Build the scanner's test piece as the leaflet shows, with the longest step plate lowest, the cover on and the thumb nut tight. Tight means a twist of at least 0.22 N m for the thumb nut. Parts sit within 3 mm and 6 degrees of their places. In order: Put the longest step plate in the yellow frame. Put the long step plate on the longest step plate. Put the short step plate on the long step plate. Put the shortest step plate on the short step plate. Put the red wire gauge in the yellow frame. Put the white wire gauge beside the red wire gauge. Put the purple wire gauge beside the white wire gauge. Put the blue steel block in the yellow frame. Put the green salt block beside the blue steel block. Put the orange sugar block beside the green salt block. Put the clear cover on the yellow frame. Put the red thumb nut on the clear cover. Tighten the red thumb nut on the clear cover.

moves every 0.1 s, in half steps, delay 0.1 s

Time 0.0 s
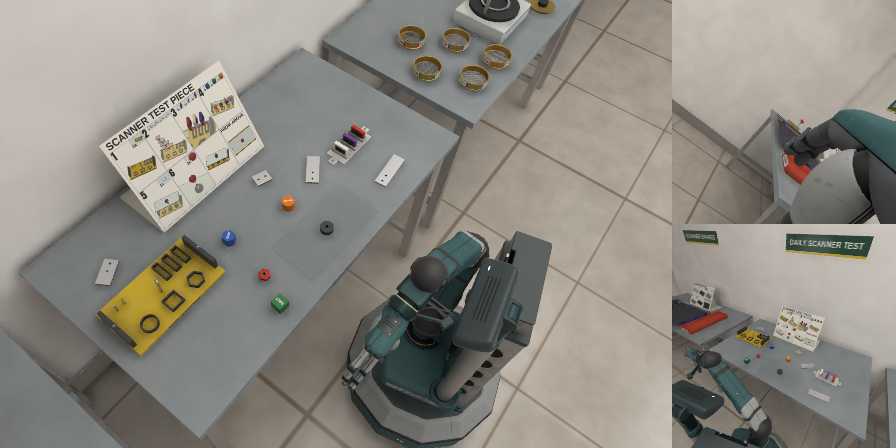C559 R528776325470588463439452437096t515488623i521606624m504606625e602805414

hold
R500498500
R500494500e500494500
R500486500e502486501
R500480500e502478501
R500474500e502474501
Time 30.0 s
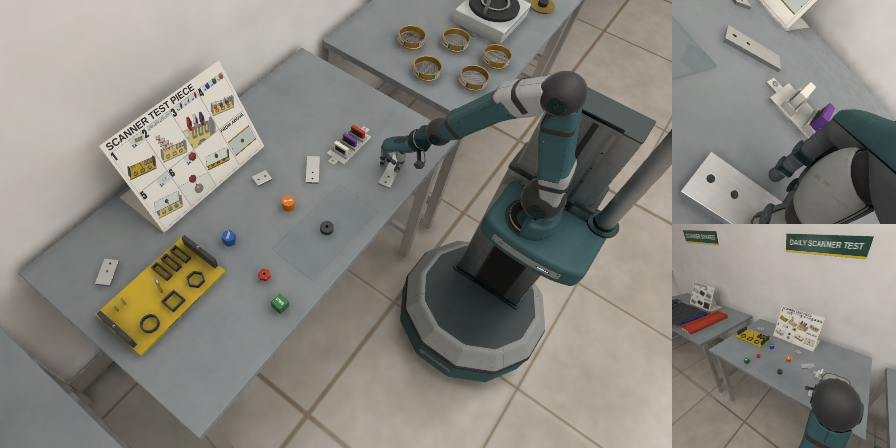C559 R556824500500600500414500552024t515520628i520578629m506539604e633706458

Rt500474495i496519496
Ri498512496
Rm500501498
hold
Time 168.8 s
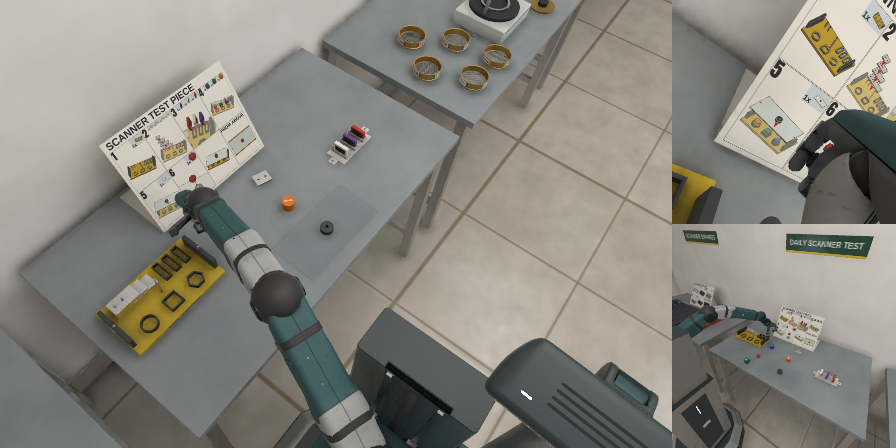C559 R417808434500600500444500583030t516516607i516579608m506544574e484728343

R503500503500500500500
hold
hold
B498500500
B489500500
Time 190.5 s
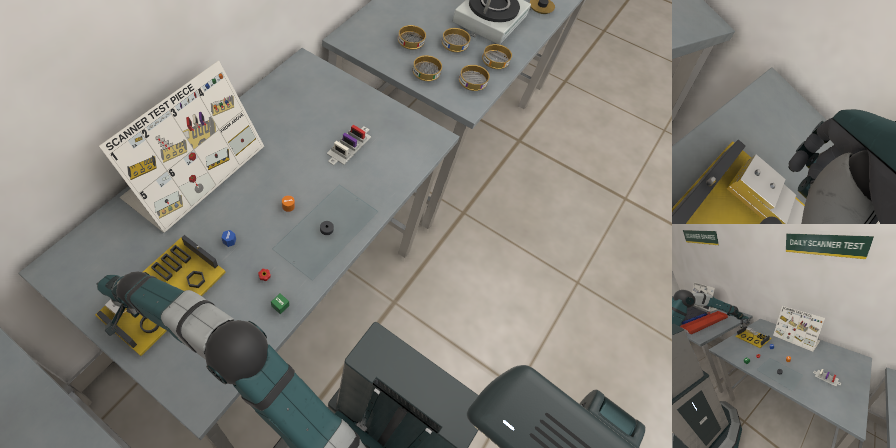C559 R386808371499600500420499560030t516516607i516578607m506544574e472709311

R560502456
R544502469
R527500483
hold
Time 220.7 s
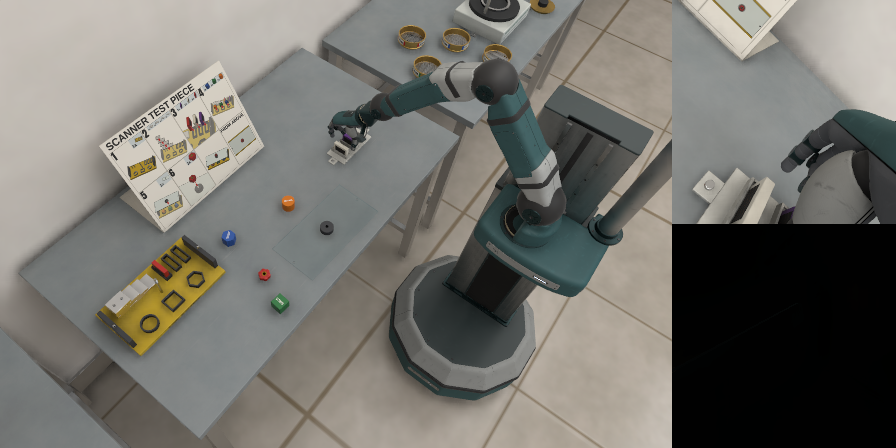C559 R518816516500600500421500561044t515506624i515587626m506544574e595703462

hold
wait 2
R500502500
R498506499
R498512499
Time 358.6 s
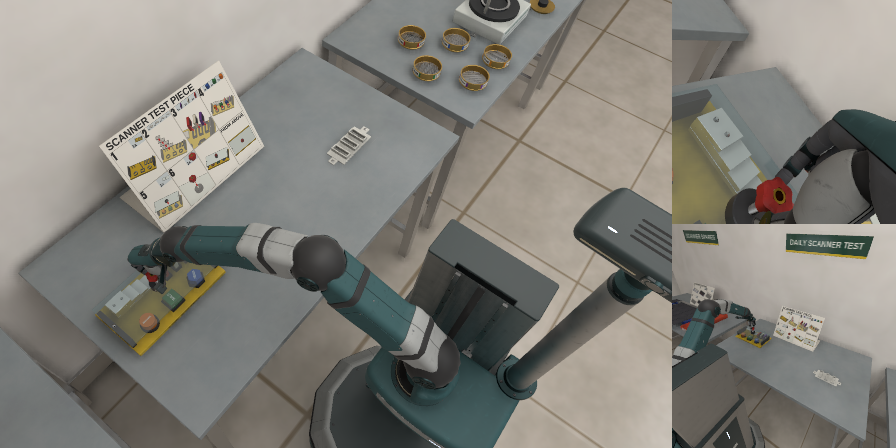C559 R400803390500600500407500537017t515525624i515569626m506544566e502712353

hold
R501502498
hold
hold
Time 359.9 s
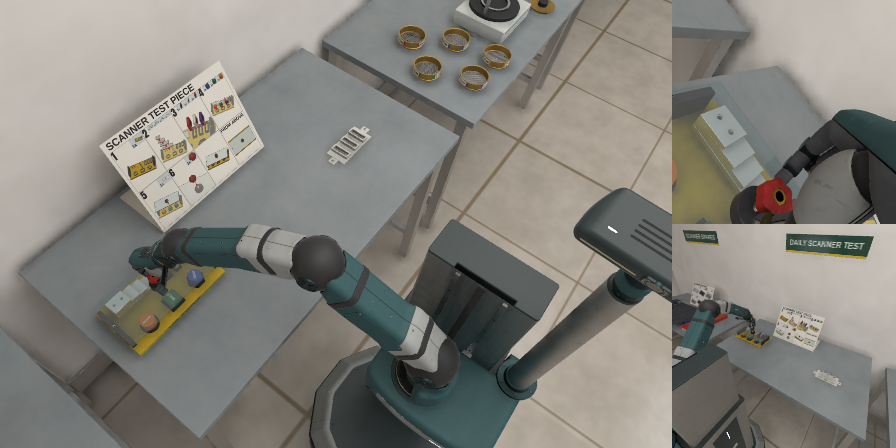C559 R400805390500600500407500537017t515524624i515569626m506544566e501713353

R500502500
R500504500
hold
R501504498
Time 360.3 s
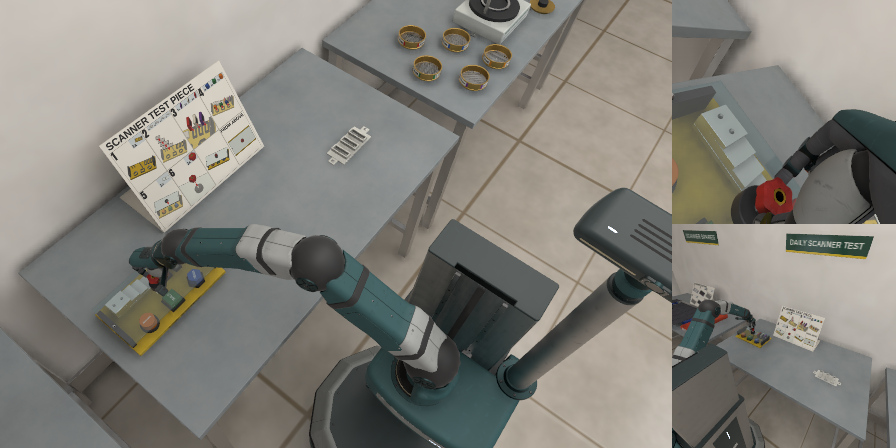C559 R400806390500600500407500537017t514524624i515569626m506544566e501713353

hold
R500502500
R499504502
hold
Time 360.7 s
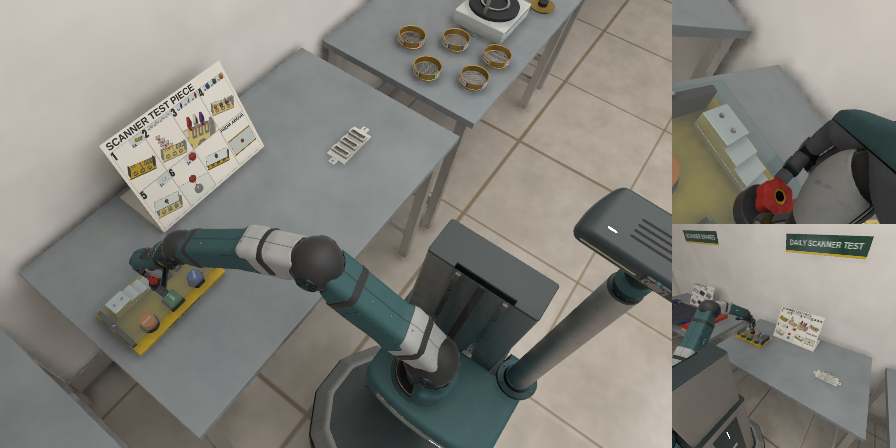C559 R400806390500600500407500537017t514524624i515569626m506544566e501713353

R500502500
R500502500
R500504500
hold
R500500500t501506499
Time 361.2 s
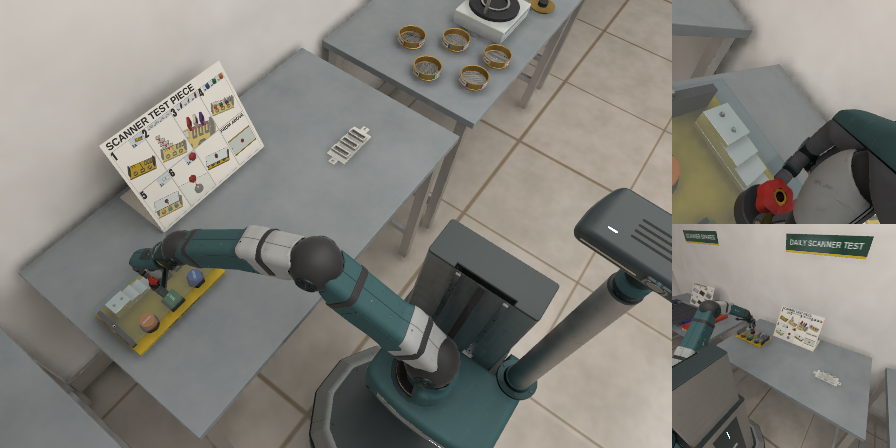C559 R400807390500600500407500537017t514524624i515568625m506544566e501714353

Ri501494498
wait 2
Ri500495499
hold
Ri501494499m500500501
Rt500497500i501502500m500500502
Rt499495500i501505500m500500503
Rt494496500i505504500m500500503
Rt488501500i511500500m500500503
Rt484506500i515494500
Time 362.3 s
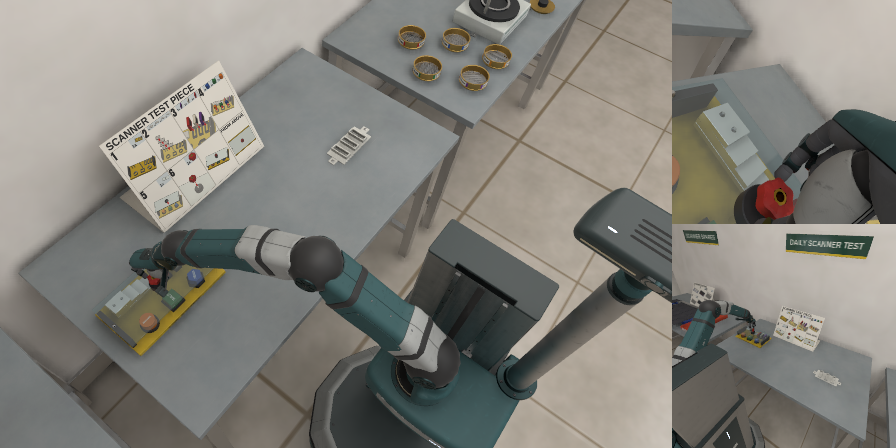C559 R399807390500600500407500537023t511521624i519572625m506544569e501714353

Rt486508500i513492500m500500502
Rt494509500i506492499
Rt503510500i499491499
Rt508511499i494490498m500500501
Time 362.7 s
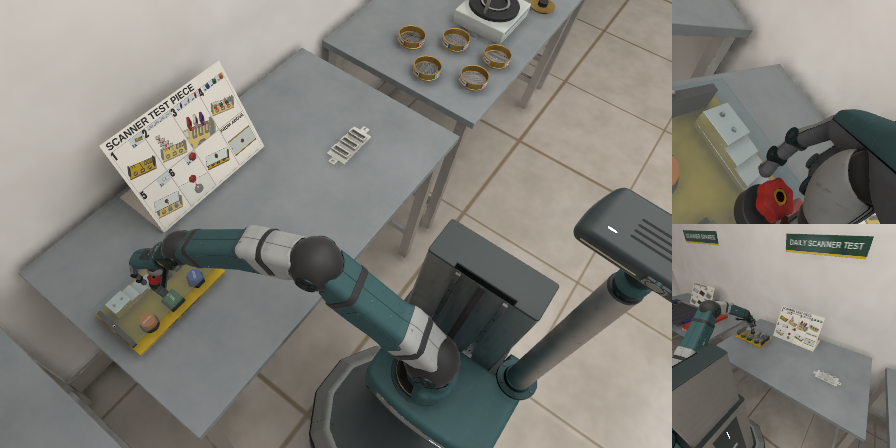C559 R399807390500600500407500537010t496529624i533563625m506544572e501714353

Rt509507500
Rt508505500i495494498
Rt509505500i495495498
Rt510504499i494495498m500500501
Rt511504499i492496498
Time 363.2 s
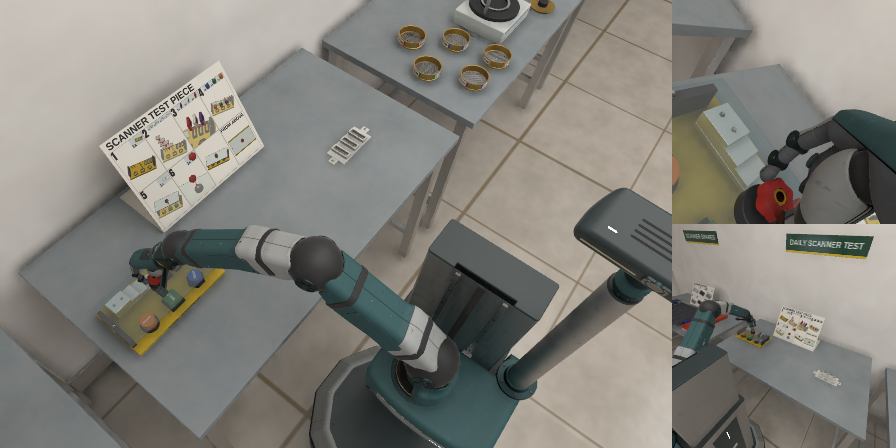C559 R399807390500600500407500537008t501530625i529562625m506544572e501714353

R502500501t512505498i492495498
Rt512506498i492495498
Rt511507498i493494498
Rt510508498
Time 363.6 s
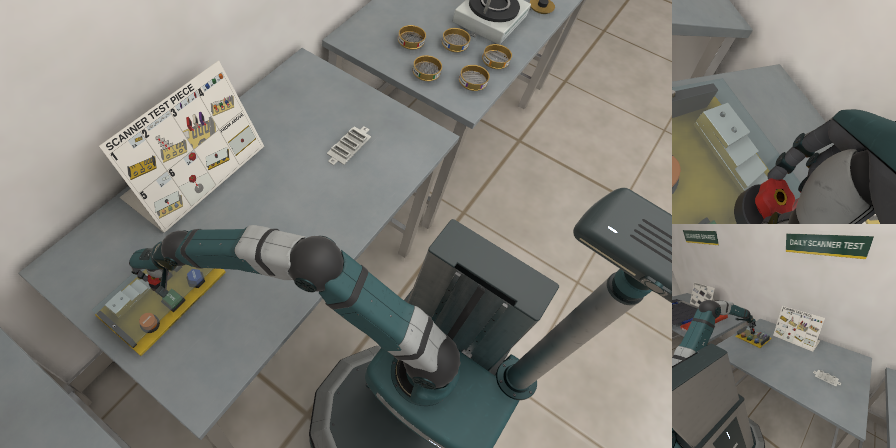C559 R399807390500600500407500537014t509527624i521566625m506544573e501714353

Rt505498500i496501500
Rt503495500i498503500
Rt501494500i498505500
Rt497495500i502504500
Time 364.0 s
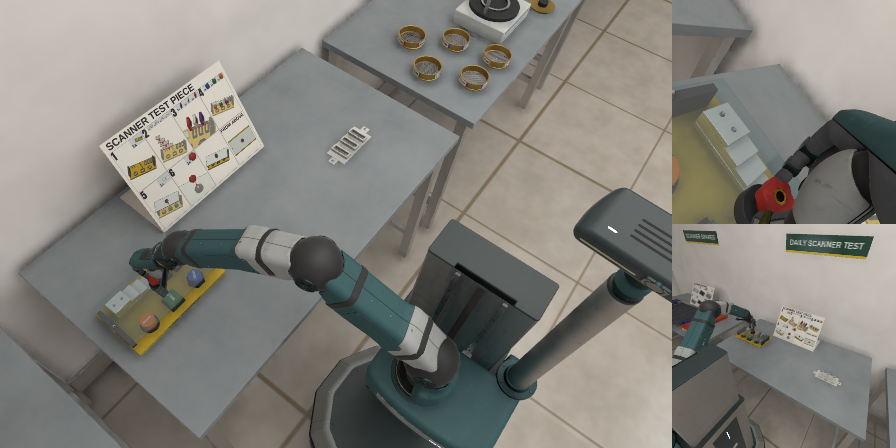C559 R400807390500600500407500537017t516525624i515569625m506544573e501714353

Rt489499500i509501500
Rt483504500i515496500
Rt483508500i516492500
Rt490509500i510492499
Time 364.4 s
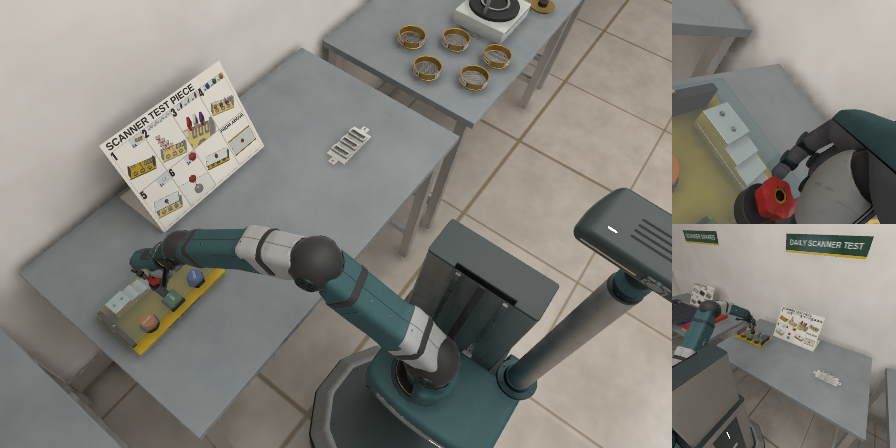C559 R400807390500600500407500537022t507521625i523571625m506544573e501714353

Rt499510500i502491499
Rt506511499i496490498
Rt508510499i494490498
Rt507505500i495494499
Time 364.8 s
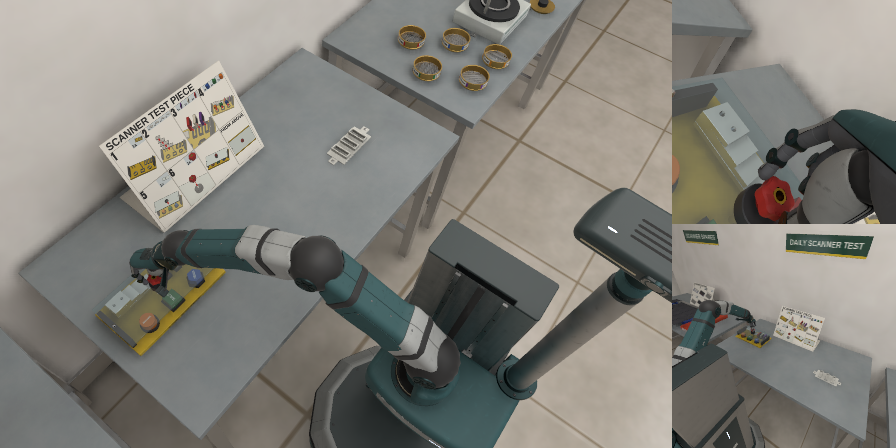C559 R400807390500600500407500537005t499532625i531560624m506544573e501714353

Rt507503500i495496499
Rt509503499i495497498
Rt510503499i494497498
Rt511503499i493497498
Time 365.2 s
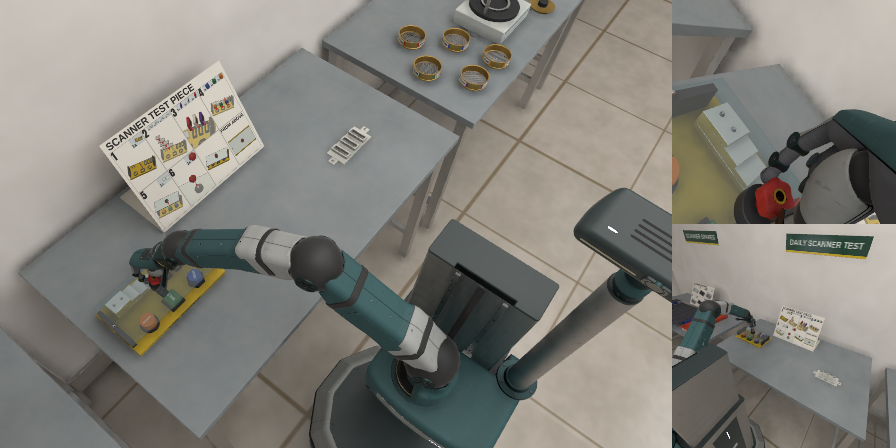C559 R400807390500600500407500537007t502531624i528561625m506544573e501714353

Rt512504499i492496498
Rt512505498i492495498
Rt511507498i494494498
hold
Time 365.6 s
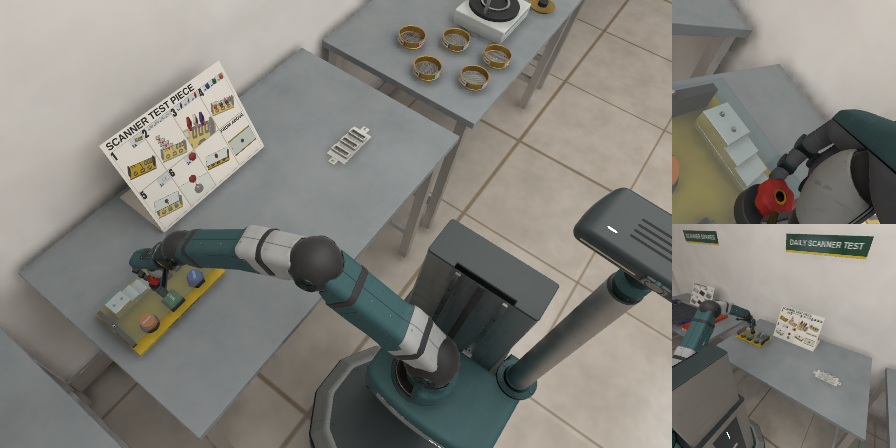C559 R399807390500600500407500537013t510527624i519566625m506544573e501714353

Rt504496500i498503500
Rt502494500i498506500
Rt500494500i500505500
Rt493496500i506503500
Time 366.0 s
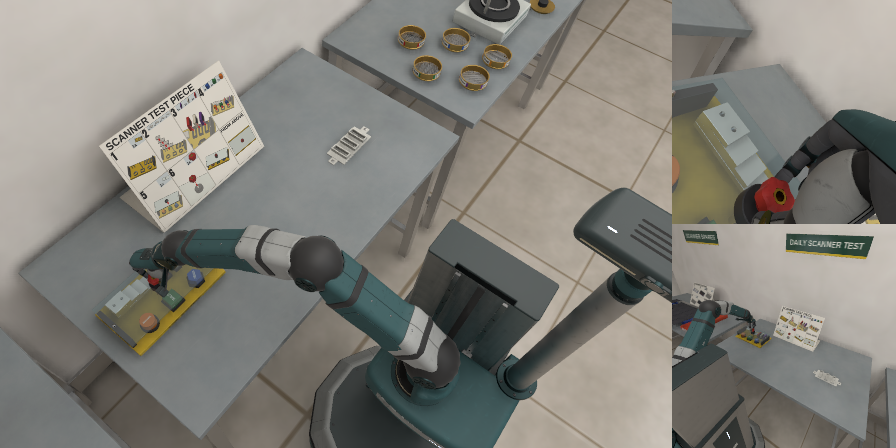C559 R400807390500600500407500537018t516524624i515569625m506544573e501714353

Rt485501500i513498500
Rt482506500i517494500
Rt487509500i513492500
Rt495510500i505491500
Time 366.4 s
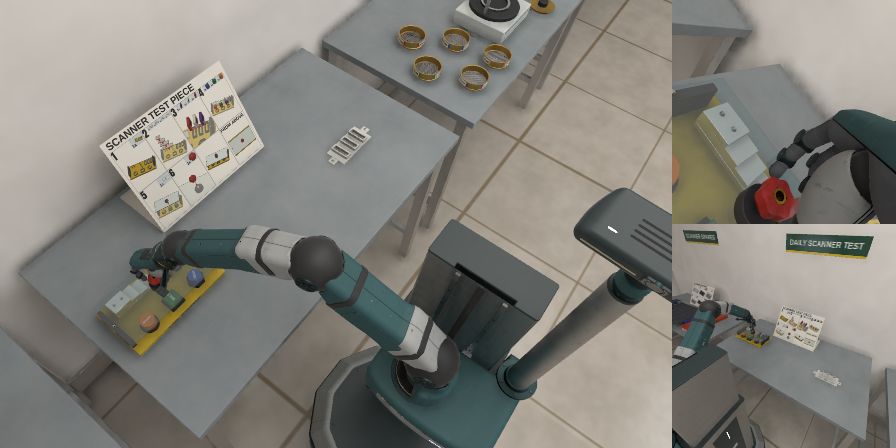C559 R400807390500600500407500537020t503522625i527570625m506544573e501714353

Rt503511500i497490499
Rt507511499i494489497
Rt508506500i495493498
Rt508504499i496496498
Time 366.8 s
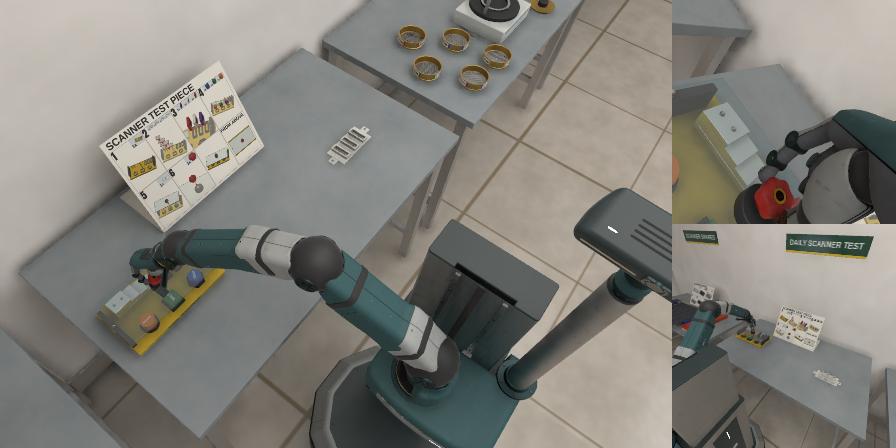C559 R400807390500600500407500537004t499533625i531559625m506544573e501714353

Rt509503499i495497498
Rt510503499i494497498
Rt511503499i493497498
Rt511504499i492496498
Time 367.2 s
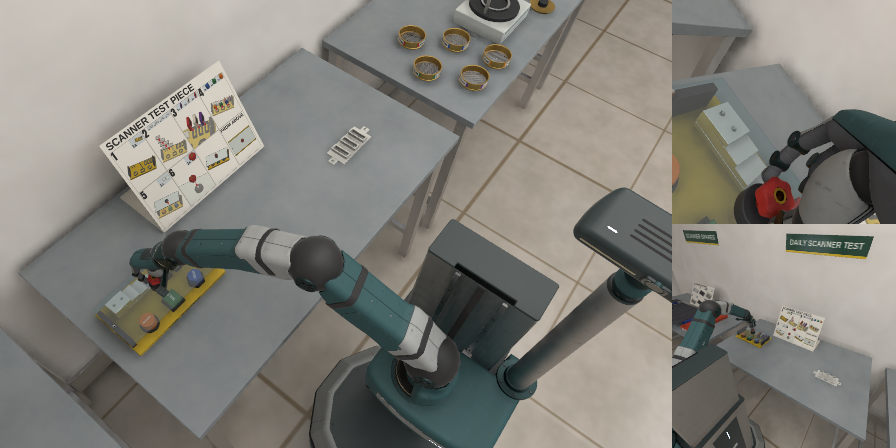C559 R400807390500600500407500537008t503530624i527562624m506544573e501714353

Rt511505498i492495498
Rt510506498i493494498
Rt509507498
Rt505497500i497502500
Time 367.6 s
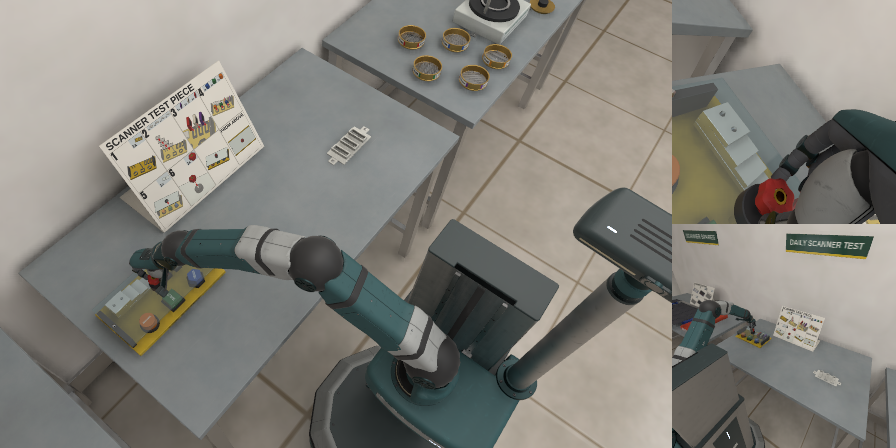C559 R399807390500600500407500537014t511527624i518566625m506544573e501714353

Rt503494500i499505500
Rt501494500i499506500
Rt496496500i504504500
Rt488500500i510500500
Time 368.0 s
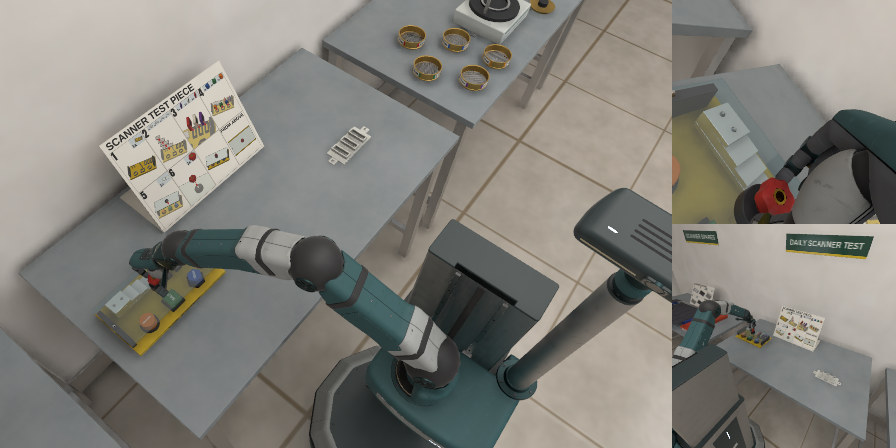C559 R400807390500600500407500537021t516522624i515570625m506544573e501714353

Rt483505500i516495500
Rt483508500i515492500
Rt491509500i508492500
Rt500510500i500491499
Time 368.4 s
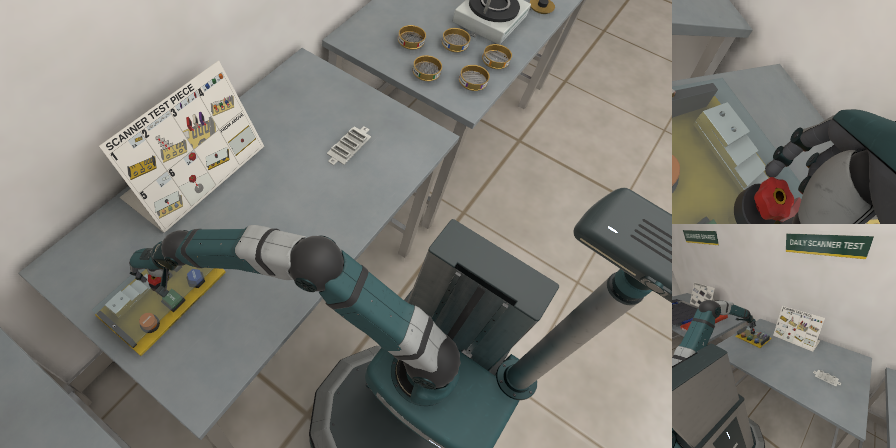C559 R400807390500600500407500537017t500524624i530568625m506544573e501714353

Rt507511499i495490498
Rt509507500i494492498
Rt508505500
Rt508503500i495496499
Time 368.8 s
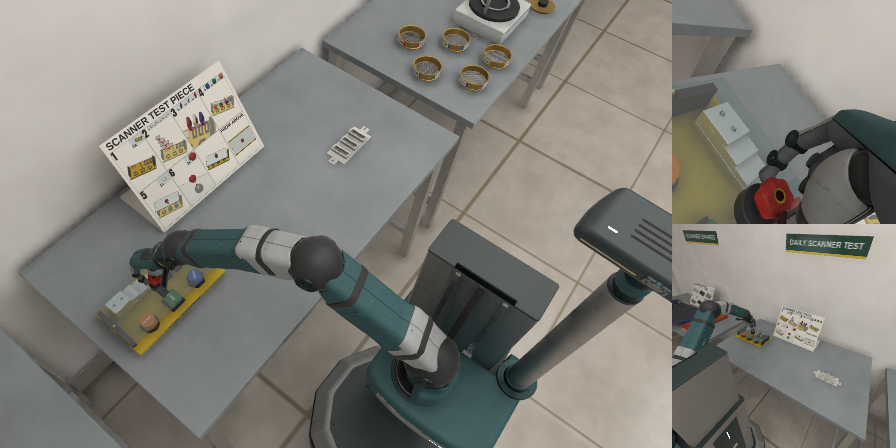C559 R400807390500600500407500537005t499533624i530560624m506544573e501714353

Rt509504499i495496498
Rt510503499i493496498
Rt511504499i493496498
Rt512505498i493496498
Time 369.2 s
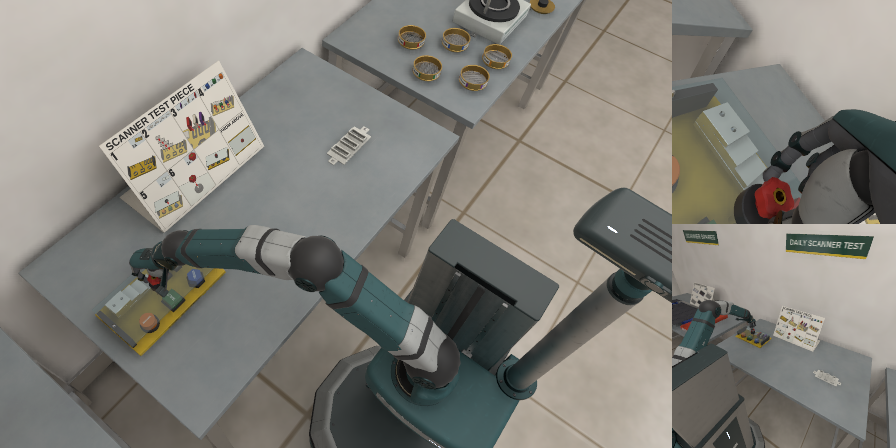C559 R400807390500600500407500537009t503530624i526563625m506544573e501714353

Rt511506498i493495498
Rt510507498
Rt506498500i496502500
Rt504496500i498504500
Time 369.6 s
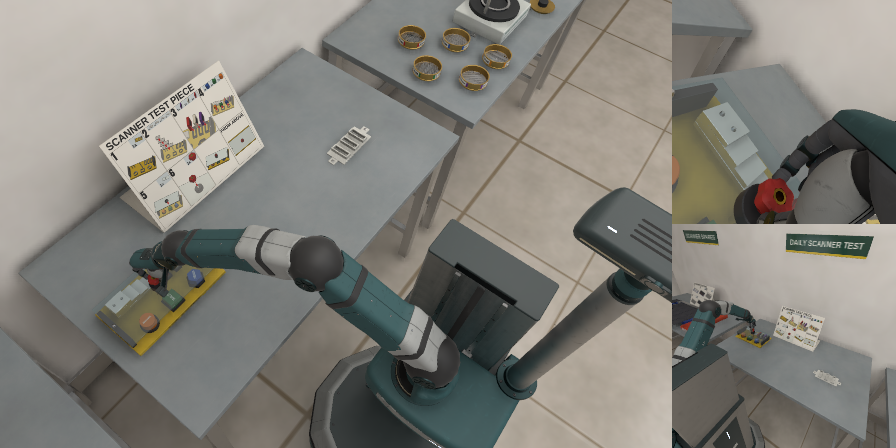C559 R400807390500600500407500537014t513527624i517566625m506544573e501714353

Rt502494500i498506500
Rt499495500i501504500
Rt491498500i507502500
Rt484503500i514497500
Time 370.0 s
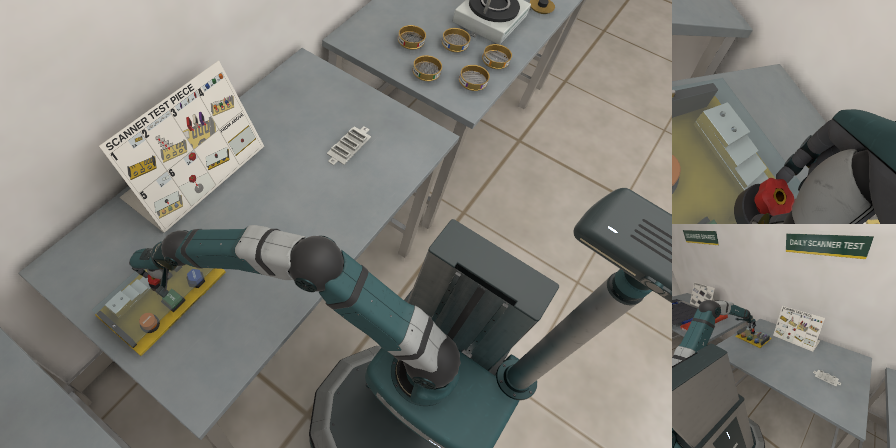C559 R400807390500600500407500537022t516521624i515572625m506544573e501714353

Rt482507500i516493500
Rt488508500i512492500
Rt497509500i503491500
Rt505511499i497490498
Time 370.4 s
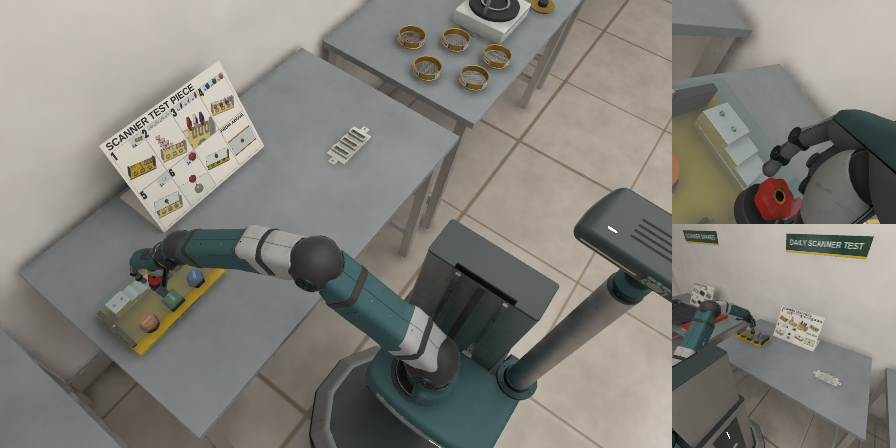C559 R400807390500600500407500537015t497526625i532566625m506544573e501714353

Rt508511499i494490498
Rt508506500i495494498
Rt508504500
Rt509504499i495496498
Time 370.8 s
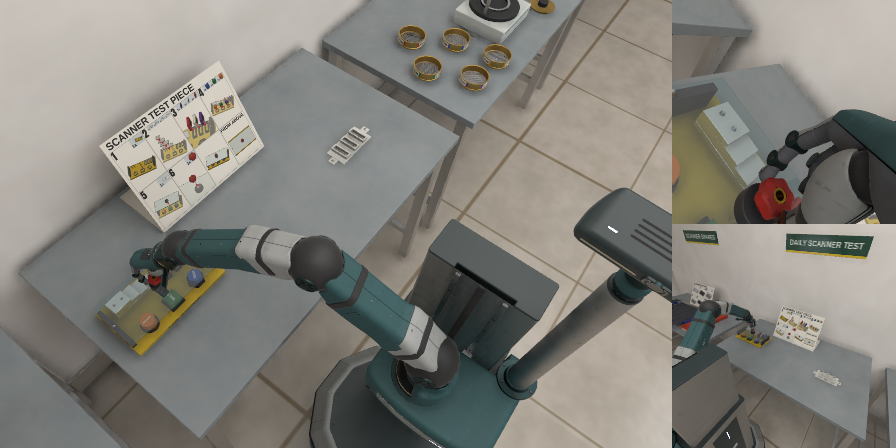C559 R400807390500600500407500537005t499532624i530560625m506544573e501714353

Rt510504499i494496498
Rt511504499i492496498
Rt512505499i492496498
Rt511506498i492495498
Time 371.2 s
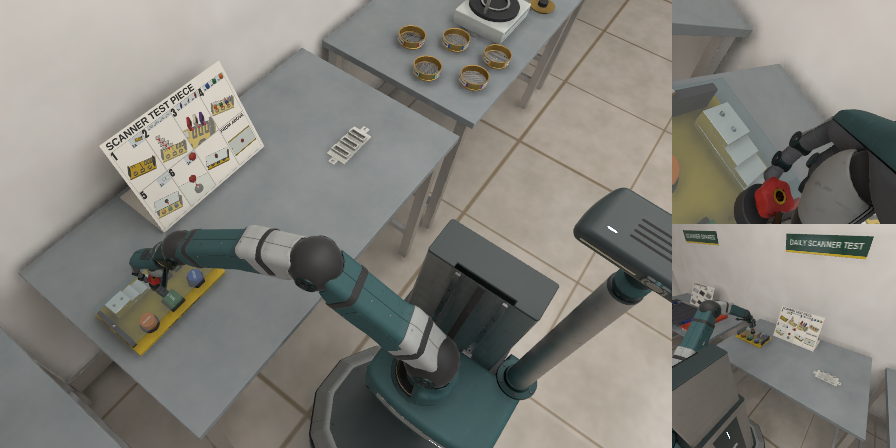C559 R400807390500600500407500537010t505529624i525564625m506544573e501714353

Rt511507498i494494498
hold
Rt504497500i497503500
Rt502494500i498505500
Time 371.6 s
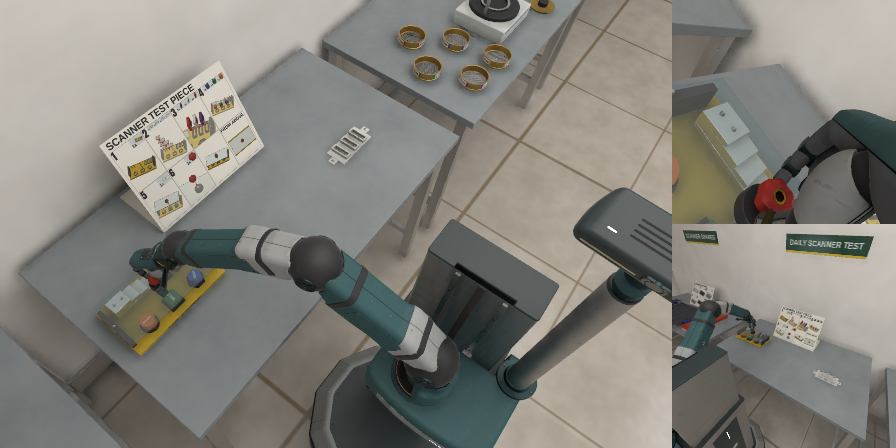C559 R400807390500600500407500537014t514527624i516566625m506544573e501714353

Rt500494500i499506500
Rt494496500i505503500
Rt487500500i512499500
Rt483505500i517494500
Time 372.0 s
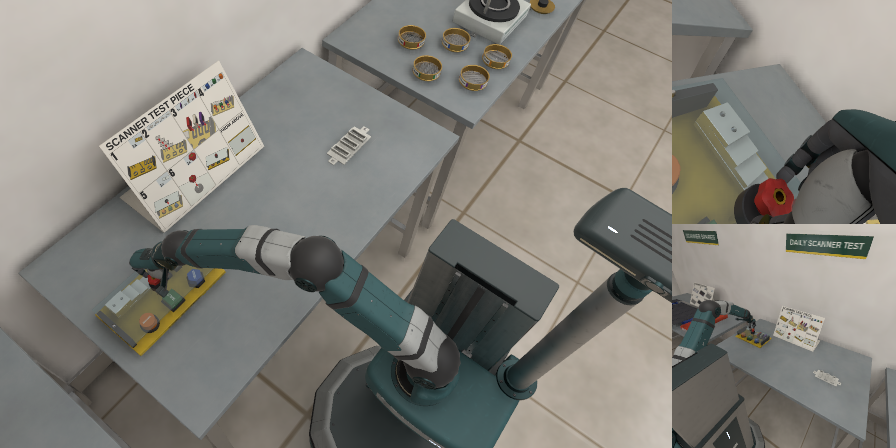C559 R400807390500600500407500537022t515521624i516572625m506544573e501714353

Rt485508500i515492500
Rt493509500i506492500
Rt502511500i498491499
Rt508511499i494490498
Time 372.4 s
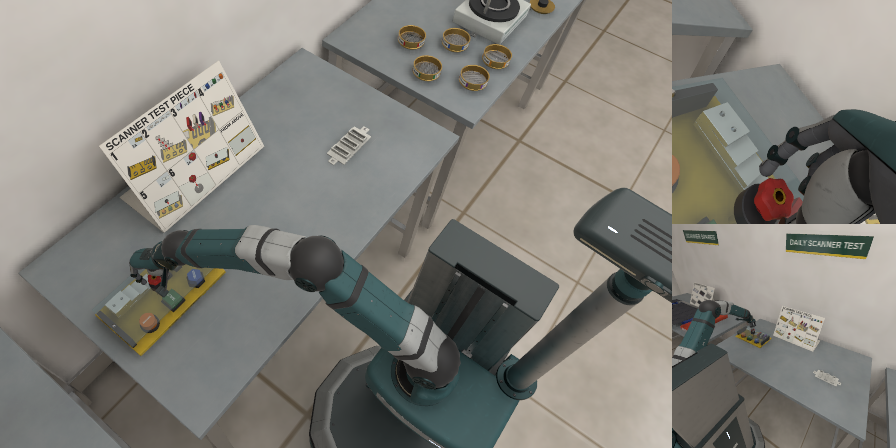C559 R400807390500600500407500537013t496527625i534565625m506544573e501714353

Rt509507500i495492498
Ri496494498
Rt509504499i495495498
Rt510504499i494496498
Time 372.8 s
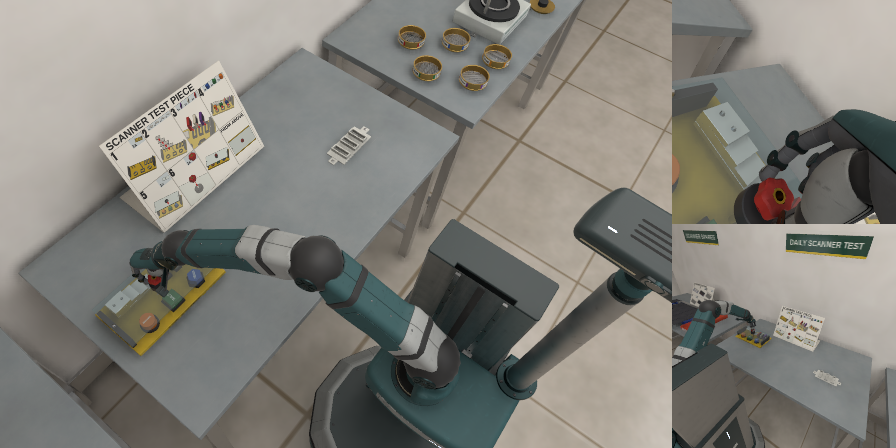C559 R400807390500600500407500537006t500531625i530561625m506544573e501714353

Rt511504499i493496498
Rt511505499i492496498
Rt512506498i492495498
Rt511506498i493494498
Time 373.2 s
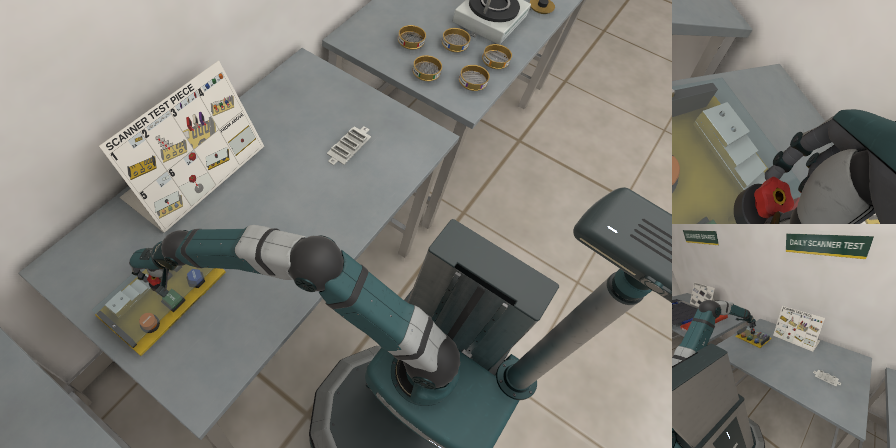C559 R400807390500600500407500537012t506528625i524565625m506544573e501714353

Rt510507498i495493498
Rt505498500i496502500
Rt503495500i498504500
Rt501494500i498506500
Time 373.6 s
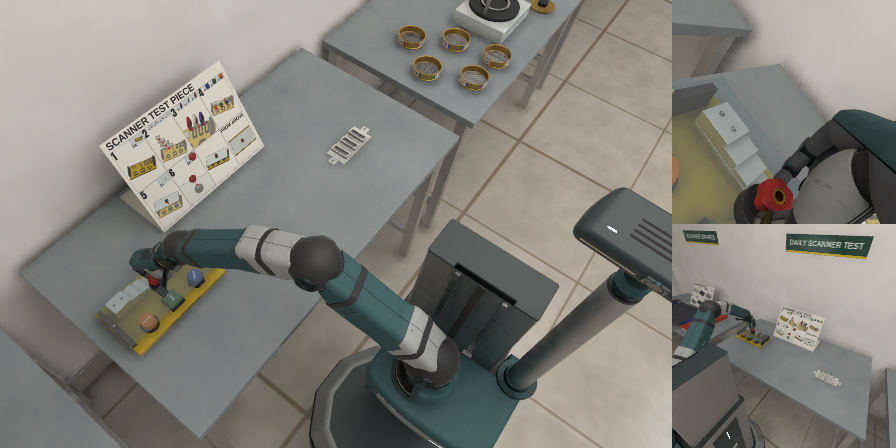C559 R400807390500600500407500537015t515526624i516567625m506544573e501714353

Rt497495500i502504500
Rt490499500i509501500
Rt484504500i516496500
Rt483508500i516492500
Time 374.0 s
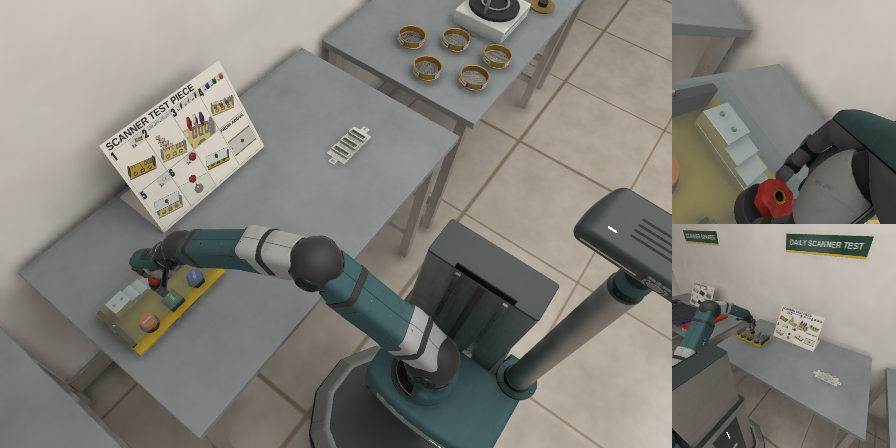C559 R400807390500600500407500537023t513520625i518572625m506544573e501714353

Rt490509500i510492500
Rt498510500i501491499
Rt506511499i496490498
Rt508510499i494490498
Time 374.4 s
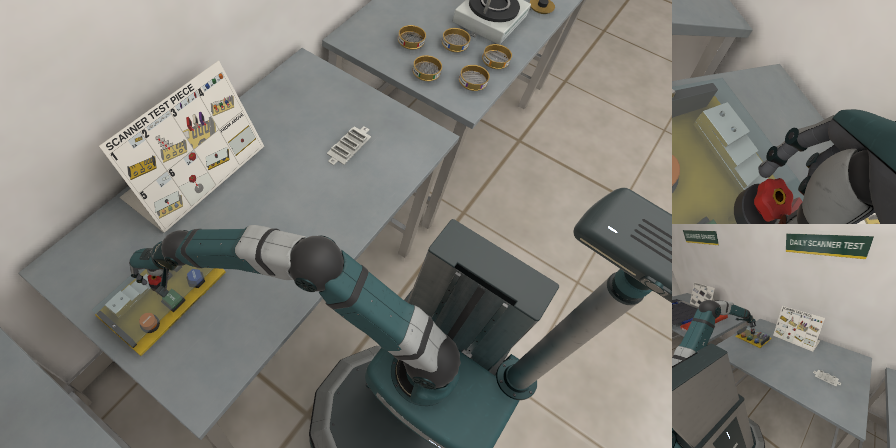C559 R400807390500600500407500537010t497529625i533563625m506544573e501714353

Rt508506499i495494498
Rt509505500i495495498
R500500500t510504500i494496498
Rt510504499i493496498
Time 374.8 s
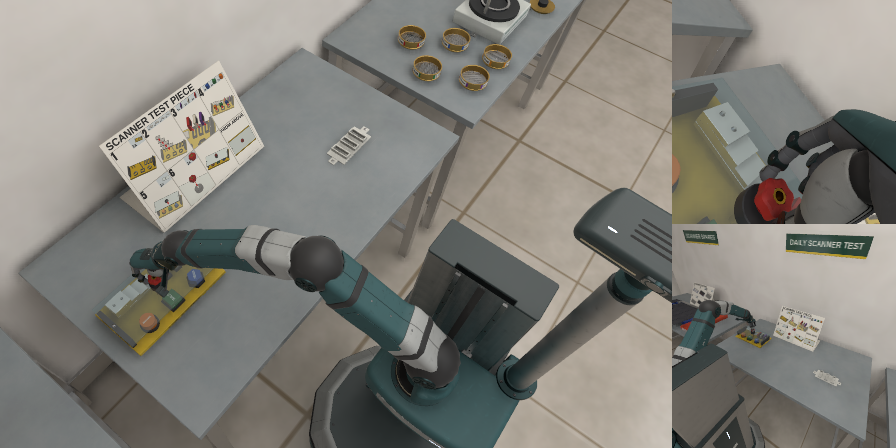C559 R400807390500600500407500537007t500531624i529561625m506544573e501714353

Rt511505499i492496498
Rt512506498i492495498
Rt512507498i493494498
Rt510507498i494493498
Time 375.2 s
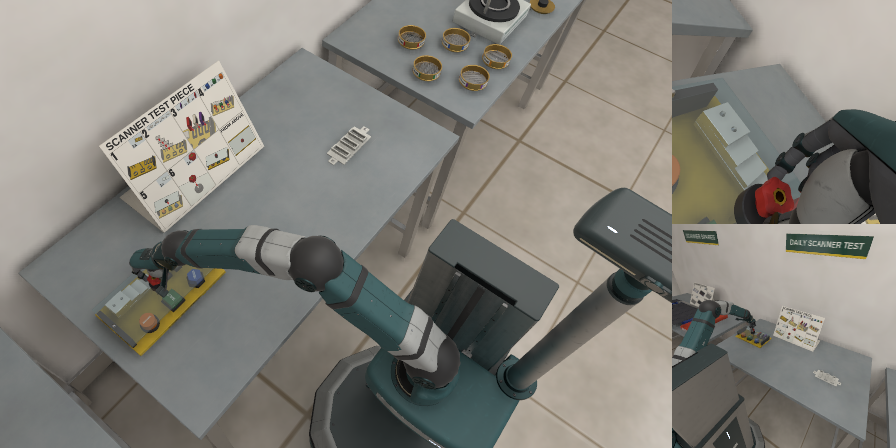C559 R400807390500600500407500537013t508527625i522566625m506544573e501714353

Rt508508498
Rt503497500i498503500
Rt502494500i499505500
Rt499494500i500505500
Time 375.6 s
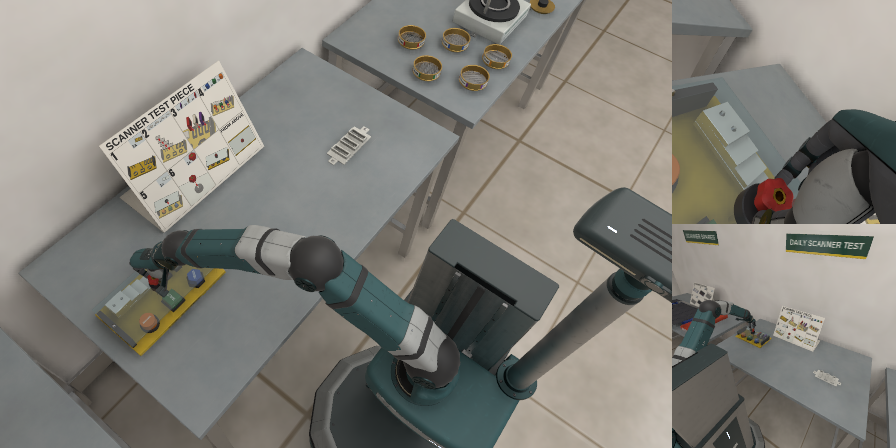C559 R400807390500600500407500537015t515526625i515567625m506544573e501714353

Rt493497500i506503500
Rt485502500i513498500
Rt482506500i517494500
Rt487508500i513492500
